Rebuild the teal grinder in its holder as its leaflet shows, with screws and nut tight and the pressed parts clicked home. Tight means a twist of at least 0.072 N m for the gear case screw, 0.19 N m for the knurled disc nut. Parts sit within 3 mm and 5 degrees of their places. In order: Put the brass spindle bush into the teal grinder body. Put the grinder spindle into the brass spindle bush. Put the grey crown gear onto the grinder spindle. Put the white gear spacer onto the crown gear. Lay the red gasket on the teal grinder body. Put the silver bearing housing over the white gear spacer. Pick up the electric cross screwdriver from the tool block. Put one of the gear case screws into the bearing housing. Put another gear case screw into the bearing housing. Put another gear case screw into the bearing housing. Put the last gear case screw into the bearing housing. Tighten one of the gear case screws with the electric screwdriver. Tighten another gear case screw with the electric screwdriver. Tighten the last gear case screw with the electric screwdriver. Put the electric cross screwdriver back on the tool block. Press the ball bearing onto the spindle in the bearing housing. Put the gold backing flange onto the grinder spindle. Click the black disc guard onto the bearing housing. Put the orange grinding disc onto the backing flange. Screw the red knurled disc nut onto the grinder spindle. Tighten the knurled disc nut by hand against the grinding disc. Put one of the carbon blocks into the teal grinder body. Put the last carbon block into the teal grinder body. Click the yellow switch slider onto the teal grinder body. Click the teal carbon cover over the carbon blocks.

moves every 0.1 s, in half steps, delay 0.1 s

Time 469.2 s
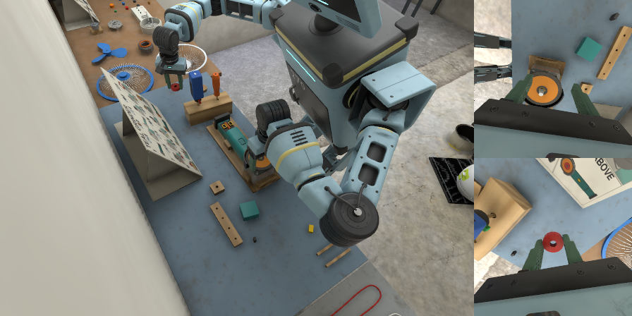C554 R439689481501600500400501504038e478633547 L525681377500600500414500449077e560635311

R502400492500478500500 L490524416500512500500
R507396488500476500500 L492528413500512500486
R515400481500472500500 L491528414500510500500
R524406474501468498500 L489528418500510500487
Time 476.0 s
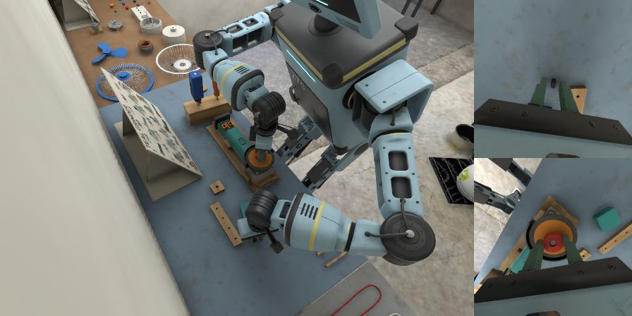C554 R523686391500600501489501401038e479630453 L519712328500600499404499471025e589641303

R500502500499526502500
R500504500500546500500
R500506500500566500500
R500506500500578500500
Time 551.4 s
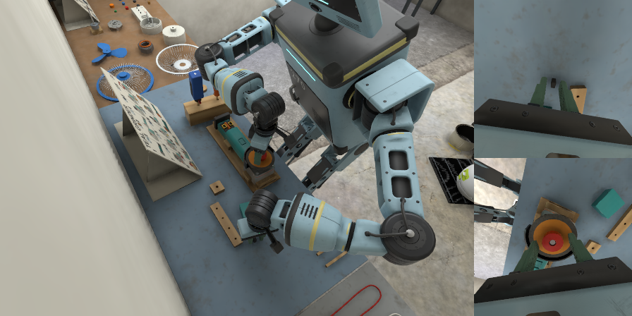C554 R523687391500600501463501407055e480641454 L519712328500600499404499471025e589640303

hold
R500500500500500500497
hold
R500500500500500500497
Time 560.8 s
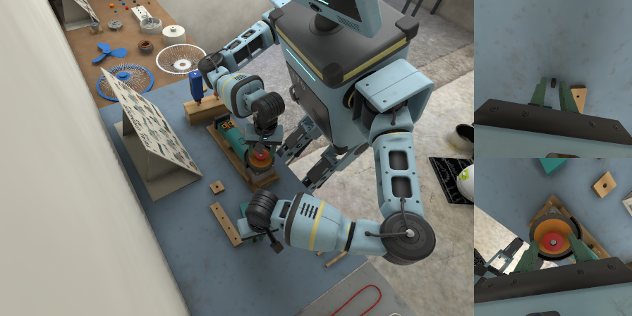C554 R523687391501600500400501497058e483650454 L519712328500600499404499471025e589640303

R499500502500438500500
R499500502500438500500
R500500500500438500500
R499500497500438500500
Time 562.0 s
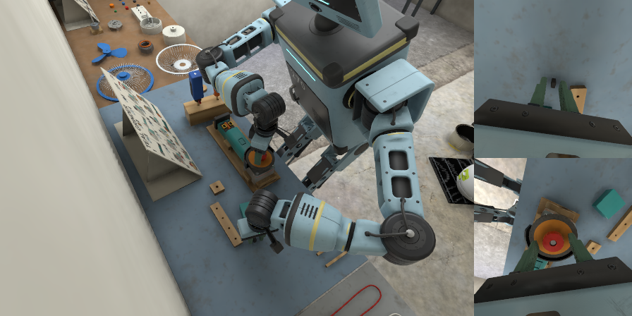C554 R523687391500600501463501407058e481644453 L519712328500600499404499471025e589640303

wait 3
R500500500500500500497
hold
R500500500500500500497
R500500500500500500497
R500500500500500500497
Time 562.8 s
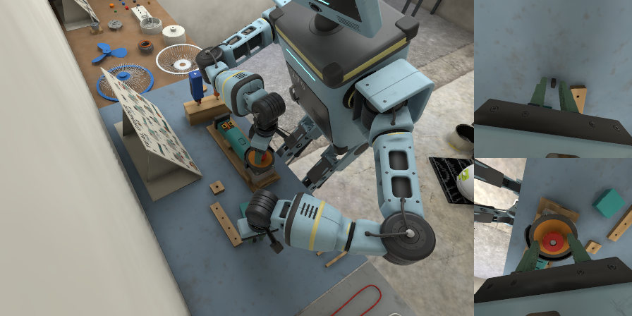C554 R523687391500600501463501407054e481644453 L519712328500600499404499471025e589640303

R500500500500500500497
R500500500500500500497
R500500500500500500497
R500500500500500500497
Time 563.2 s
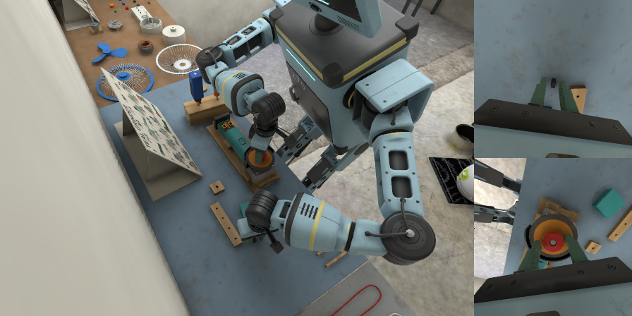C554 R523687391500600501463501407048e481644453 L519712328500600499404499471025e589640303

R500500500500500500497
R500500500500500500497
R500500500500500500497
R500500500500500500497
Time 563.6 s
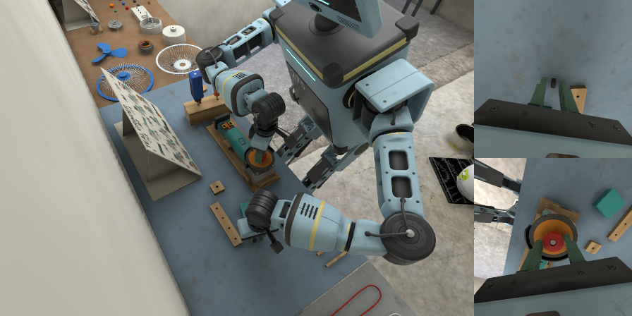C554 R523687391500600501463501407042e481644453 L519712328500600499404499471025e589640303

R500500500500500500497
R500500500500500500497
R500500500500500500497
R500500500500500500497
hold
R500500500498500499497
hold
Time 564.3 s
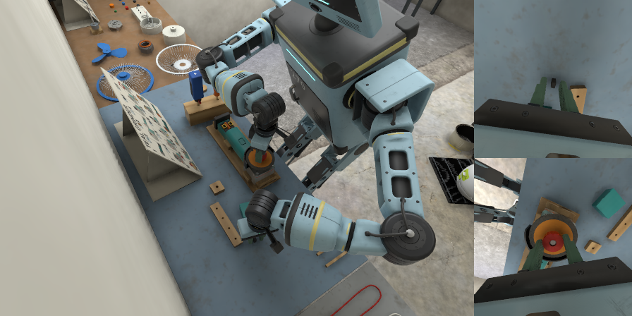C554 R523687391500600501463501407038e481644453 L519712328500600499404499471025e589640303

R500500500500500500500
hold
hold
hold
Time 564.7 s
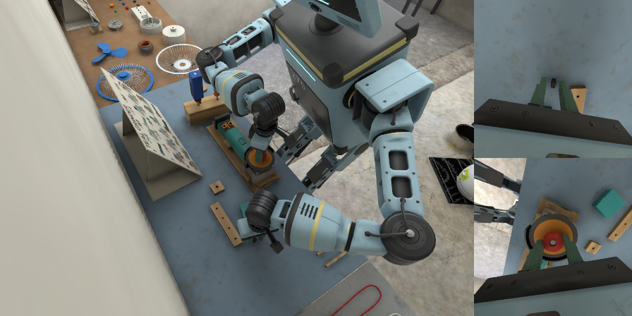C554 R523687391500600501463501407038e481644454 L519712328500600499404499471025e589640303

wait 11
R500500500500518500500
R500500500500550500500
R500500500500572500500
R502500501500578500500
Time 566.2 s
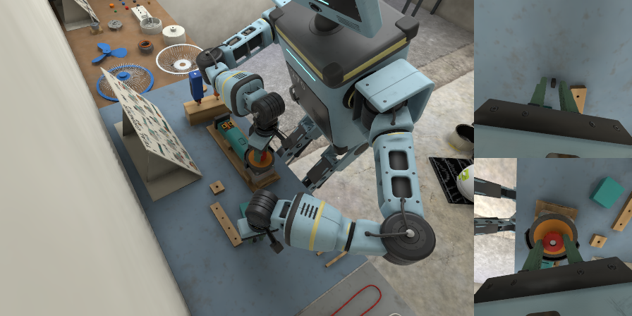C554 R523687391501600501441501419038e481645454 L519712328500600499404499471025e589640303

R502500501500580500500
R500500500500580500500
R500500500500580500500
R501500498500580500500
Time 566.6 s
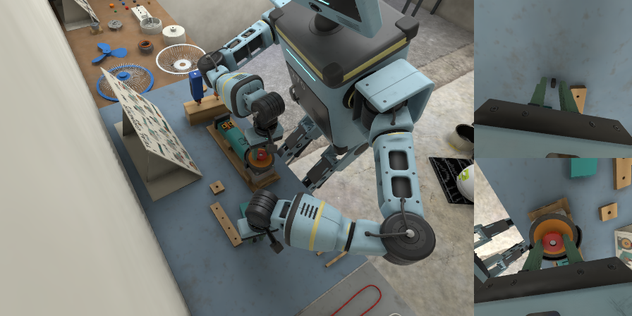C554 R523687391501600500406501466038e482649454 L519712328500600499404499471025e589640303

R501500498500580500500
R500500500500580500500
R502500501500580500500
R500500500502578501500
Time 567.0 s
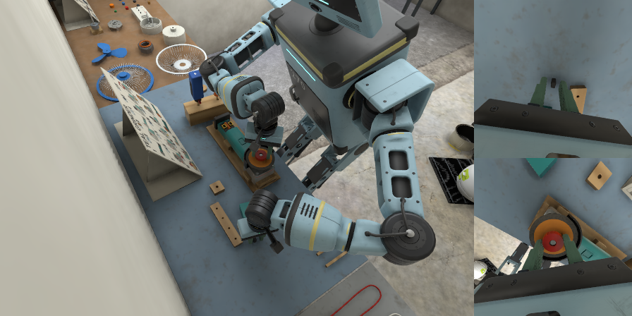C554 R523687391501600500403501525038e484653454 L519712328500600499404499471025e589640303

R501500498501580498500
R500500500500580500500
R502500501500580500500
R500500500500580500500
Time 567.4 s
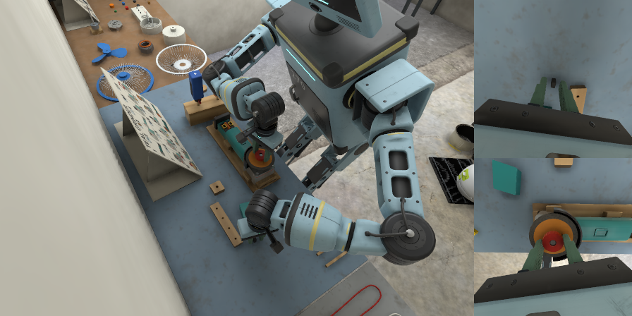C554 R523687391501600500434501575038e486657453 L518712328500600499404499471025e589640303

R500500500500578500500
R500500500500580500500
R500500500500580500500
R500500500501580498500
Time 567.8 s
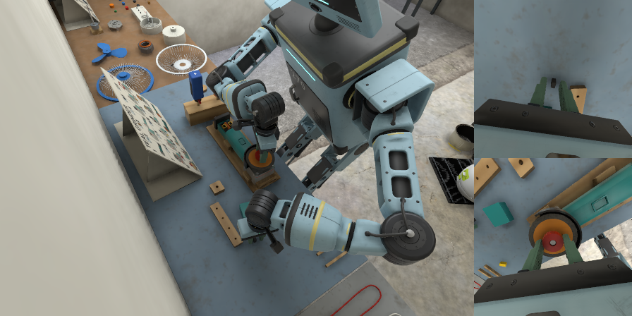C554 R524687391501600499488501599038e489663453 L519712328500600499404499471025e589640303

R500500500501580498500
R500500500500562500500
R502500501502530501500
hold
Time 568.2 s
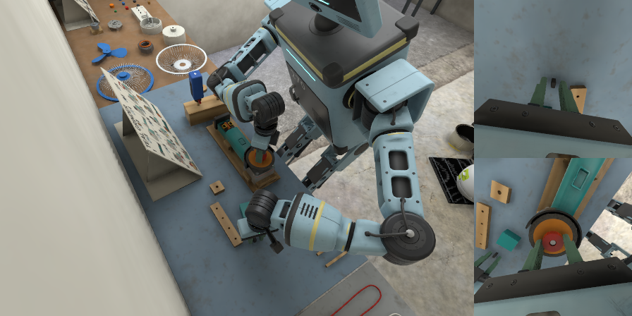C554 R524687390501600499537501593038e490664453 L519712328500600499404499471025e589640303

hold
R500500500500498500520e495492502
hold
hold
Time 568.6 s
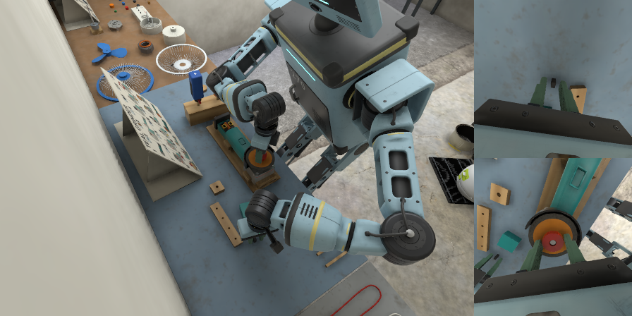C554 R524687390500600500537500593042e490662453 L518712328500600499404499471025e589640303

hold
hold
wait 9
Re490488501
Re475462504
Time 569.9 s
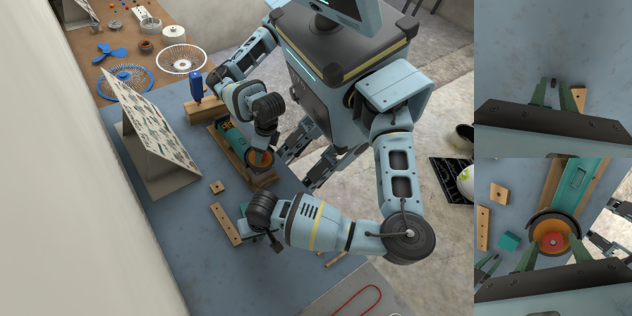C554 R524687390500600500537500593058e489662453 L519712328500600499404499471025e589640303

Re465442505
Re465432505
Re470430504
Re476428502
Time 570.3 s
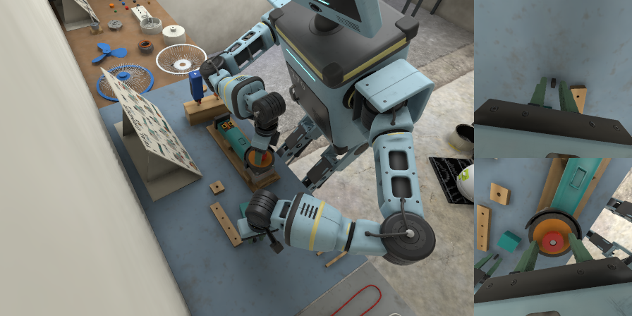C554 R524687390500600500537500593058e483651454 L519712328500600499404499471025e589640303

R500500500e480428503
Re486426501
Re491424500
Re495424497
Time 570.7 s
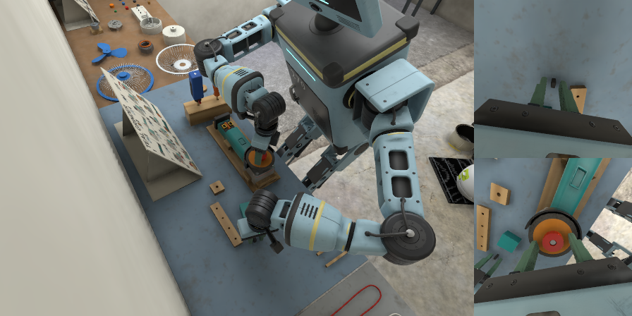C554 R524687390500600500537500593058e479635454 L519712328500600499404499471025e589640303

Re500424496
Re506428497
Re505450498
hold
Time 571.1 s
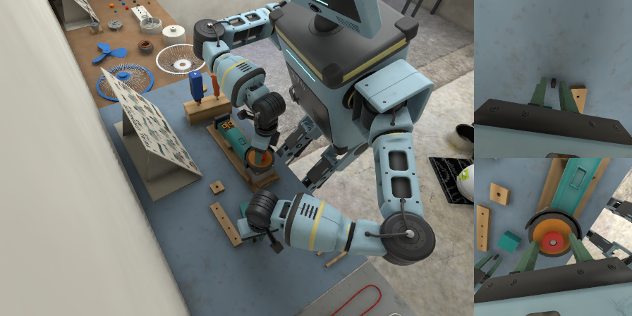C554 R524687390500600500537500593058e479619453 L519712328500600499404499471025e589640303

hold
hold
hold
R500500500500488500489
